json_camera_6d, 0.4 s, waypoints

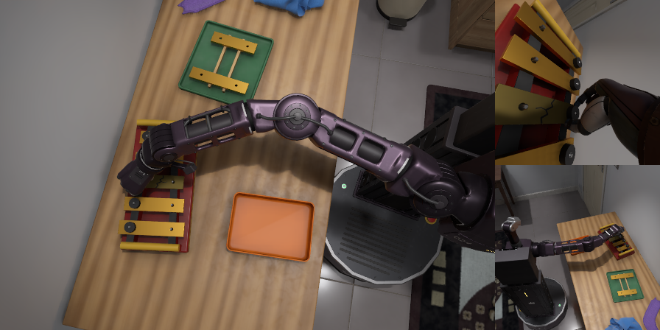R -269 38 828, -33 -1 94, -58 79 -19, 15, tips 14 20 105, 13 58 106, 5 38 53, -8 35 47, -18 35 43. Base. Camera 892, -1 -25 -97
{"arm": {"position": [-0.269, 0.038, 0.828], "rotation": [0.743, 0.613, 0.268, -0.582, 0.790, -0.193], "gripper": 0.015, "thumb": [0.014, 0.020, 0.105], "index": [0.013, 0.058, 0.106], "middle": [0.005, 0.038, 0.053], "ring": [-0.008, 0.035, 0.047], "little": [-0.018, 0.035, 0.043]}, "base": [0.000, 0.000, 0.000]}

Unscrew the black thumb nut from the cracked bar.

{"arm": {"position": [-0.271, 0.038, 0.828], "rotation": [0.115, 0.981, -0.155, -0.993, 0.113, -0.027], "gripper": 0.017, "thumb": [0.013, 0.018, 0.105], "index": [0.013, 0.060, 0.106], "middle": [0.005, 0.036, 0.059], "ring": [-0.008, 0.034, 0.052], "little": [-0.018, 0.033, 0.047]}, "base": [0.000, 0.000, 0.000]}
